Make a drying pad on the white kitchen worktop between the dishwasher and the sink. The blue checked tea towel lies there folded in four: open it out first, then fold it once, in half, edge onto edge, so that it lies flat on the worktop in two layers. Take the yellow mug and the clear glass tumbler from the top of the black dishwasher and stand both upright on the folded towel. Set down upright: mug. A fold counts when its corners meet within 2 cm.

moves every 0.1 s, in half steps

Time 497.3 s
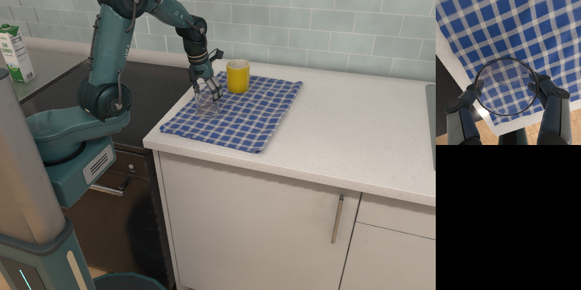C536 R485640520513598514572500431070t500454622i510538623m490538623e444554477

R499496498
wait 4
R497500499t500516500i500486499m500486498
Rt500507501i500494500m500494500
Rt500499500i500501500m500501500
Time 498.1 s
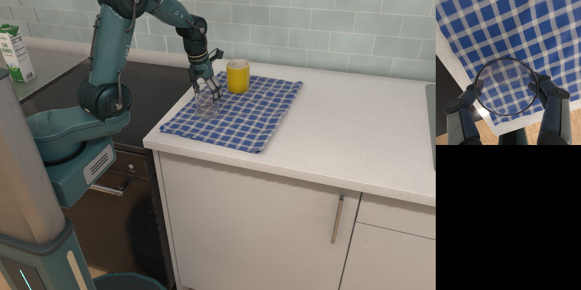C536 R485640520513598514572500431072t500453622i510539623m490539623e444554477

Rt500498500i500502500m500502500
Rt500497500i500503500m500503500
R499498496t500497500i500504500m500504500
Rt500492500i500510500m500511500
Rt500484499i500518500m500518500
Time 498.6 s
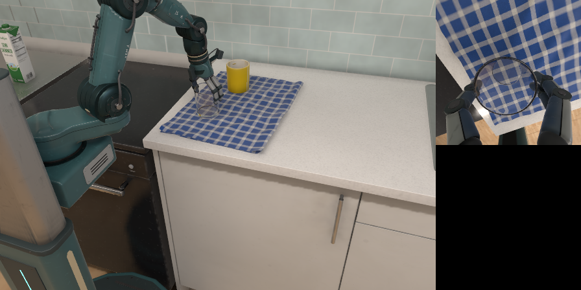C536 R485640520513598514572500431079t500449622i510543623m490542624e444554477

Rt500487499i500514500m500514500
Rt500493500i500511500m500511500
Rt500499500i500506499m500506499
Rt500501501
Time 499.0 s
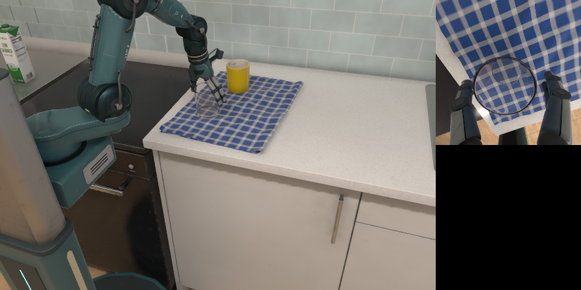C536 R485640520513598514572500431106t500436622i510562623m490562623e444554477

Ri500501500
Rm500501500
hold
R496480495
R493454492
R489428489
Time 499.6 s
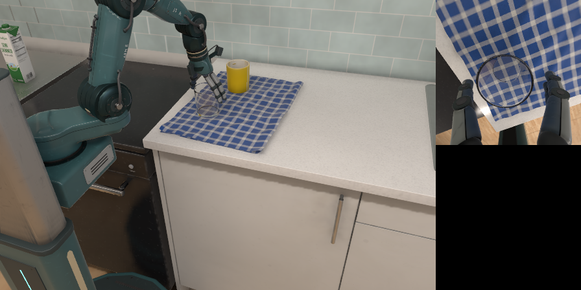C536 R485638520513598514572500431106t500436622i510563623m490563623e442553475

R488410485
R493400481
R500398478
R508402476
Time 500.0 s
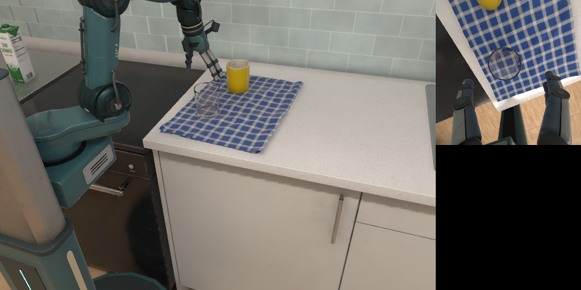C536 R484618517514598514572500431106t500436622i510563623m490563623e435550468

R514412475
R515428477
R512446482
R506468489
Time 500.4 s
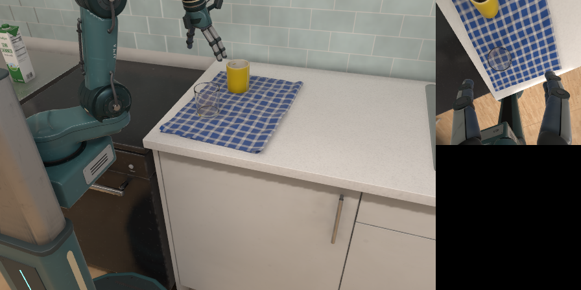C536 R487600512513598514572500431106t500436622i510563623m490563623e435549467

hold
R499496498
hold
hold
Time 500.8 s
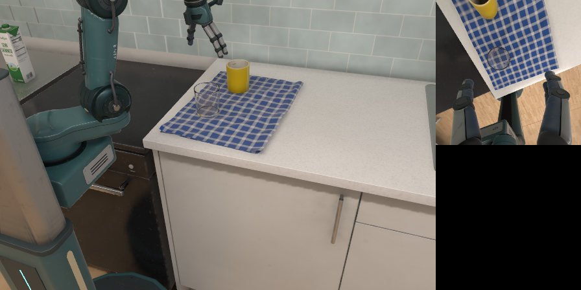C536 R487598511513598514572500431106t500436622i510563623m490563623e435549467

hold
hold
hold
hold
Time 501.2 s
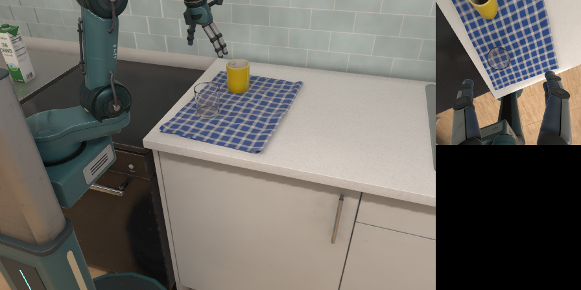C536 R487598511513598514572500431106t500436622i510563623m490563623e435549467

hold
hold
hold
hold
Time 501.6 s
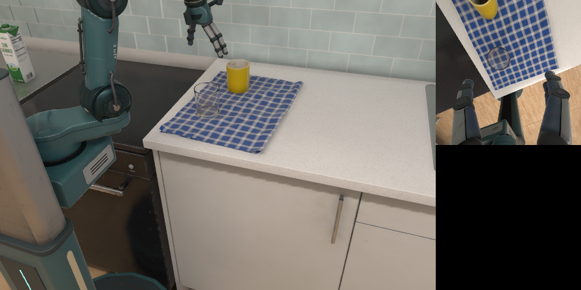C536 R487598511513598514572500431106t500436622i510563623m490563623e435549467

done
